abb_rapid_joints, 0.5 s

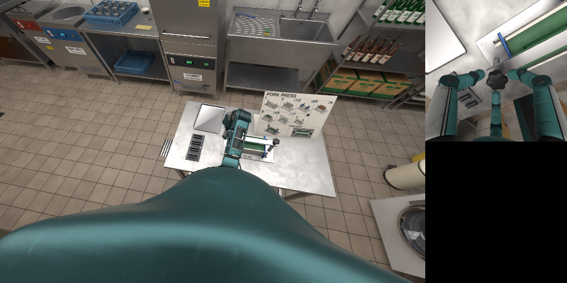R joints 6 22 88 23 -78 145, 555 -11 145, -1 0 -100, -86 -50 1, 49, tips 0 -33 153, 29 17 152, -28 16 152. Torso joints 838. Base. Camera 94 12 865, 47 8 -88, 17 -99 0
MoveAbsJ [6.4,22.1,88.0,23.1,-77.7,145.1], vmax, fine, tool0;
g_MoveTo 48.8;
Set_thumb [0.0,-32.6,152.7];
Set_index [28.7,16.6,152.2];
Set_middle [-28.1,16.2,152.5];
Set_torso [838.0];
Set_base [0.0,0.0,0.0];

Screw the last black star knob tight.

MoveAbsJ [9.8,35.2,65.1,40.8,-107.1,86.0], vmax, fine, tool0;
g_MoveTo 49.3;
Set_thumb [0.0,-32.5,152.7];
Set_index [28.3,16.8,152.2];
Set_middle [-27.4,15.8,152.4];
Set_base [-0.1,0.0,0.0];
